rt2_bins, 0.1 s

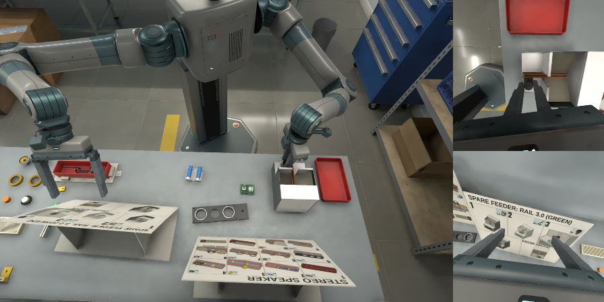R 399 -639 276, 47 -25 -85, -47 -88 0, 128. L 562 20 115, 0 -1 -100, 92 -38 1, 25. Base. Camera 823 -392 919, -45 25 -86, 50 87 0

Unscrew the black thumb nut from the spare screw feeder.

0 128 128 128 128 128 128 0 128 128 128 128 128 128 177 128 128 128
